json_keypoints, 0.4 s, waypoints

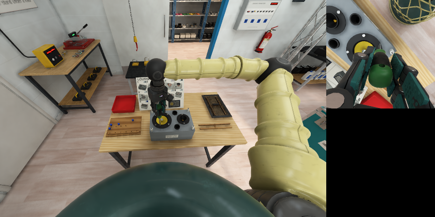R 524 -18 334, 0 -1 -100, -48 88 -1, 31. Base. Head -5 48. Camera 129 -7 780, 67 -6 -74, -9 -100 0
{"arm": {"points": [524.5, -16.8, 453.6, 536.6, -39.9, 333.7, 512.4, 4.9, 333.4]}, "base": [0.0, 0.0, 0.000], "head": [-0.087, 0.838]}

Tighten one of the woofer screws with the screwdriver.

{"arm": {"points": [523.7, 10.6, 455.6, 532.1, 6.8, 335.5, 513.8, 14.6, 335.6]}, "head": [-0.086, 0.838]}
